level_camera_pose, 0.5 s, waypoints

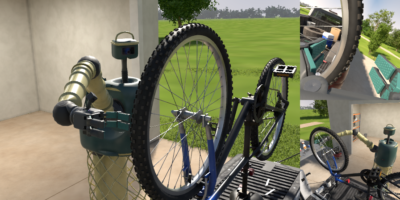R -109 310 893, 80 0 -60, -60 -9 -80, 100. Camera 1037, -1 25 97, 100 2 0
R473578473580500440440491420100

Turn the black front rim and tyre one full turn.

R474577475
